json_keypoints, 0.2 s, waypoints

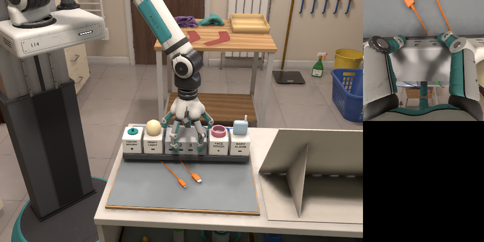R 628 209 928, 1 0 -100, -99 17 -1, 104, tips 0 -68 146, 60 -27 149, 48 62 146, -19 27 147, -67 -16 146. Base. Camera 1299 -414 1560, -64 56 -53, 67 75 0
{"arm": {"points": [626.2, 209.0, 1048.3, 688.6, 198.5, 929.1, 566.7, 219.1, 927.6], "thumb": [0.0, -68.0, 146.1], "index": [60.1, -26.8, 148.6], "middle": [48.0, 62.1, 145.8], "ring": [-18.6, 27.2, 146.8], "little": [-66.7, -16.4, 146.0]}, "base": [0.0, 0.0, 0.000]}

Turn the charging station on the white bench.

{"arm": {"points": [624.5, 210.4, 1065.4, 680.3, 200.0, 946.4, 572.5, 218.2, 944.5], "thumb": [0.0, -33.3, 141.8], "index": [17.3, -6.2, 139.4], "middle": [11.0, 15.6, 137.6], "ring": [8.5, -11.7, 114.9], "little": [-13.2, -5.5, 133.8]}, "base": [0.1, -0.1, 0.000]}
